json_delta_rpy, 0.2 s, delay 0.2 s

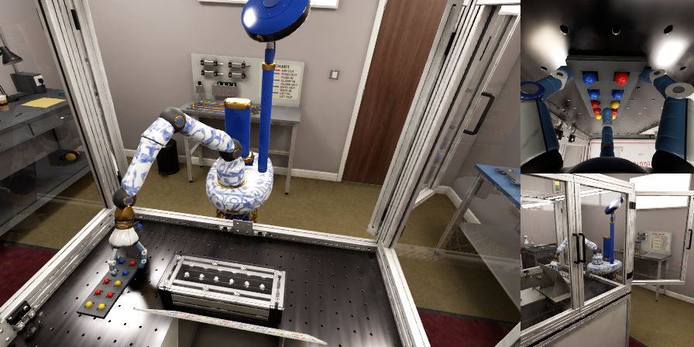R 578 -298 877, 38 -3 -92, 52 84 19, 95, tips 0 -62 146, 49 31 146, -40 23 146. Base. Camera 1169 209 1682, -85 -5 -52, -9 100 5

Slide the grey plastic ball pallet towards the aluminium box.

{"arm": {"position": {"x": -21.9, "y": 3.3, "z": -0.8}, "grip": 0.54, "thumb": {"thumb_x": 0.0, "thumb_y": 4.0, "thumb_z": -0.3}, "index": {"index_x": -4.5, "index_y": -3.1, "index_z": -0.5}, "middle": {"middle_x": 4.7, "middle_y": -2.8, "middle_z": -0.5}}}
